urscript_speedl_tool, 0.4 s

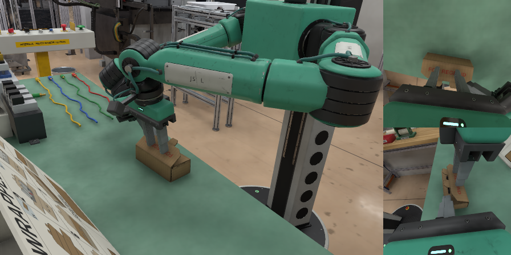R -83 362 702, 57 58 -59, -72 0 -69, 0. L -66 348 628, 13 98 13, -70 0 72, 39. Camera 416, 2 43 90, 100 -5 0

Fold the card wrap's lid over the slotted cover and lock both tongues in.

speedl(in_tool([0.000, 0.000, 0.000, 0.00, 0.00, 0.00]), a=5) # right
rq_move(255) # right
speedl(in_tool([0.063, 0.004, -0.091, 0.00, -0.08, 0.00]), a=5) # left
rq_move(166) # left
